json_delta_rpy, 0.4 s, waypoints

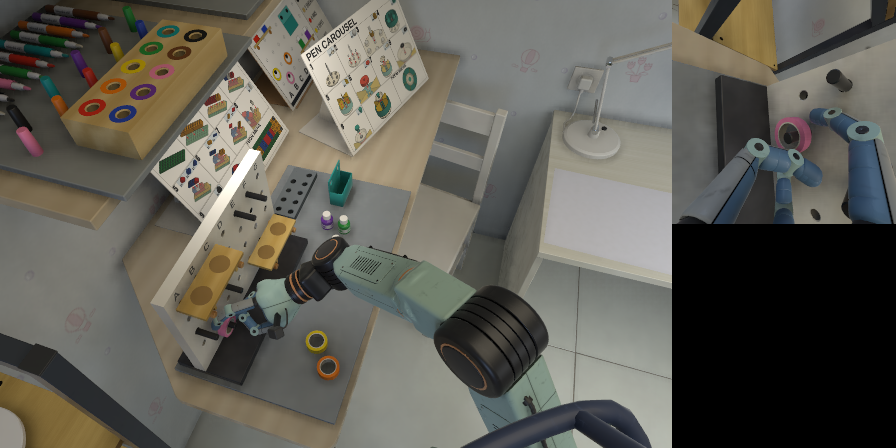R 582 29 83, 58 65 -50, 80 -33 50, 58, tips 0 29 102, 35 21 147, -35 20 147. Camera 155 264 938, 36 -51 -78, -84 -53 -4

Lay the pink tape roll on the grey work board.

{"arm": {"position": {"x": -0.1, "y": 0.0, "z": 0.1}, "grip": 0.30, "thumb": {"thumb_x": 0.0, "thumb_y": 0.0, "thumb_z": -0.1}, "index": {"index_x": -11.0, "index_y": -7.3, "index_z": 1.0}, "middle": {"middle_x": 12.1, "middle_y": -6.7, "middle_z": 1.0}}}
